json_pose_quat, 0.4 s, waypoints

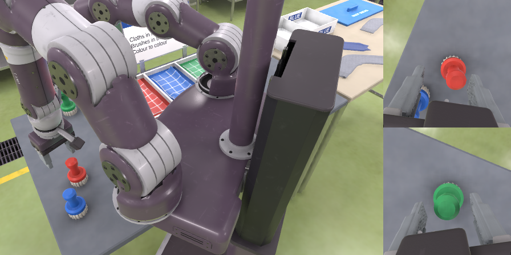R 660 -155 95, 30 2 -95, 5 -100 0, 62. L 422 107 134, 20 -5 -98, -23 -97 0, 62. Base. Camera -134 427 758, 29 -65 -70, -91 -42 1
{"right": {"position": [0.660, -0.155, 0.095], "rotation": [0.004, -0.988, -0.024, -0.152], "gripper": 0.062}, "left": {"position": [0.422, 0.107, 0.134], "rotation": [0.011, 0.988, -0.114, 0.104], "gripper": 0.062}, "base": [0.000, 0.000, 0.000]}

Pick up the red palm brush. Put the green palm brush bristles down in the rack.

{"right": {"position": [0.670, -0.156, 0.063], "rotation": [0.004, -0.988, -0.025, -0.154]}, "left": {"position": [0.402, 0.094, 0.128], "rotation": [0.013, 0.986, -0.128, 0.104]}}
